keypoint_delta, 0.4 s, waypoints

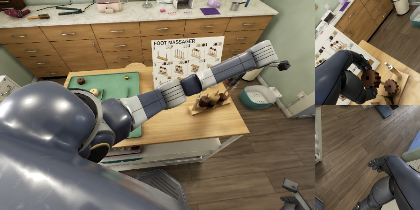R 408 558 -50, -19 98 -8, 91 21 35, 96, tips 15 -12 123, 21 106 124, 4 106 125, -13 107 122, -28 104 102. L 364 442 452, 0 100 0, -27 0 -96, 41, tips 15 -19 124, 24 -75 125, 6 -75 125, -10 -43 56, -22 -42 51. Base. Head 33 56. Camera 1497, 0 83 56, 100 0 0

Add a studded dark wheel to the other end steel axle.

R500500500 L506524492504500514496500485t501490498i500505499m500505499r500500500l500500500 B500500500 E500500
